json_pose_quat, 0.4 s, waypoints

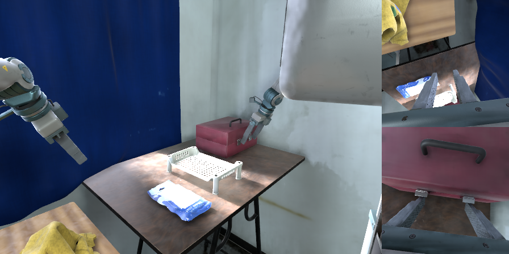R 368 -697 75, 41 -11 -91, -26 -97 0, 100. L 643 90 211, 9 -54 -84, 93 -25 26, 39. Base. Camera 70 455 461, 47 -84 -27, -87 -49 1
{"right": {"position": [0.368, -0.697, 0.075], "rotation": [0.028, 0.968, -0.127, 0.216], "gripper": 0.100}, "left": {"position": [0.643, 0.090, 0.211], "rotation": [0.255, 0.781, 0.555, -0.125], "gripper": 0.039}, "base": [0.000, 0.000, 0.000]}

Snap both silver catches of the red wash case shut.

{"right": {"position": [0.360, -0.695, 0.078], "rotation": [0.030, 0.968, -0.126, 0.214], "gripper": 0.105}, "left": {"position": [0.642, 0.090, 0.212], "rotation": [0.258, 0.782, 0.553, -0.124]}}
